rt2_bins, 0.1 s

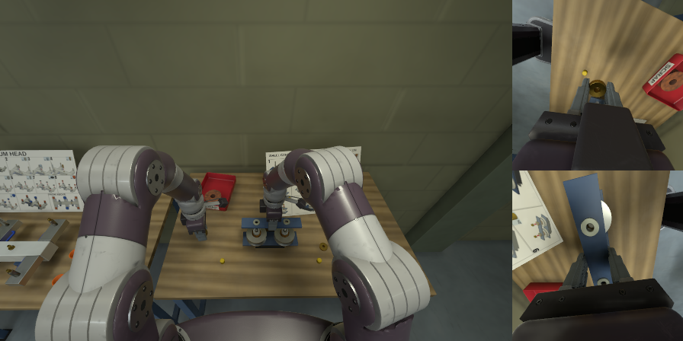R 453 -62 160, 1 0 -100, -100 0 -1, 40. L 405 181 172, 1 0 -100, 99 14 1, 31. Base. Camera 26 0 835, 72 -1 -70, -1 -100 0

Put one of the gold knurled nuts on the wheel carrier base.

0 128 128 126 128 128 127 252 128 128 128 128 128 128 254 128 128 128
